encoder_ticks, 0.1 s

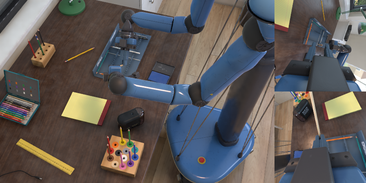R joints 21 0 95 48 -94 -75, 475 -187 136, 26 69 -67, 88 -46 -14, 5. L joints -13 17 88 50 -86 10, 541 -65 232, 6 -80 -60, -18 -60 78, 32. Torso joints 739. Base. Camera 564 850 1357, -8 -57 -82, -98 18 -2
2281,2054,3133,2592,977,1196,5,1902,2245,3049,2619,1068,2158,32,739,0,0,2048

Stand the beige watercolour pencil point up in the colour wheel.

2282,2053,3133,2593,978,1196,0,1881,2251,3014,2623,1103,2149,32,739,0,0,2048
